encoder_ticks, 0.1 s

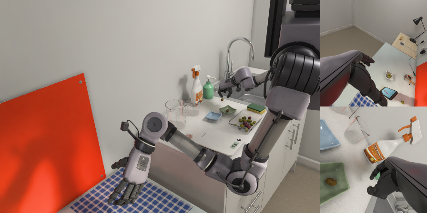R joints -30 55 85 4 -21 37, 350 -659 78, 4 -38 -93, 99 -8 8, 10, tips 15 29 125, 22 64 126, 5 43 74, -11 40 66, -27 38 59. L joints 12 5 110 -32 -99 127, 504 412 267, 72 10 -69, 43 -84 32, 96, tips 15 12 123, 26 -105 124, 5 -106 125, -16 -106 122, -40 -102 103. Torso joints 750. Base. Camera 100 924 851, 36 -81 -47, -93 -37 -7
1704,2672,3012,2095,1808,2475,10,15,29,125,22,64,126,5,43,74,-11,40,66,-27,38,59,2187,2103,3301,1687,927,3489,96,15,12,123,26,-105,124,5,-106,125,-16,-106,122,-40,-102,103,750,0,0,2048

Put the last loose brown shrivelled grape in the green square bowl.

1825,2649,2905,2285,1813,2225,10,15,29,125,22,64,126,5,44,73,-11,40,66,-27,38,59,2187,2104,3301,1687,927,3489,96,15,12,123,26,-105,124,5,-106,125,-16,-106,122,-40,-102,103,750,0,0,2048
